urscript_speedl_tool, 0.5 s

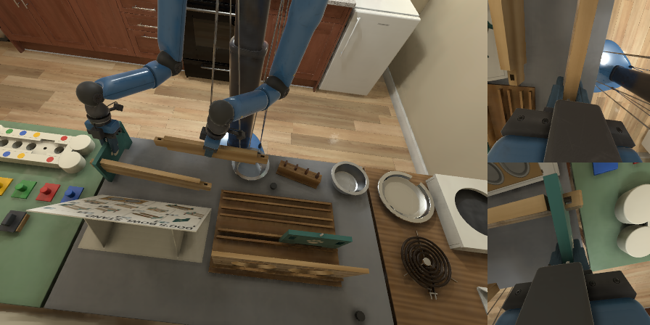R -447 734 482, -6 97 -25, -99 -2 15, 20. L -74 710 473, -21 98 4, 17 -1 99, 22. Base. Camera 833, 7 86 51, 100 -8 0

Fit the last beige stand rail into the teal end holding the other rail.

speedl(in_tool([0.000, 0.000, 0.000, 0.00, 0.00, 0.00]), a=5) # right
rq_move(255) # right
speedl(in_tool([0.188, 0.050, 0.092, 0.01, 0.05, -0.04]), a=5) # left
rq_move(254) # left
set_base([0.000, 0.000, 0.000])
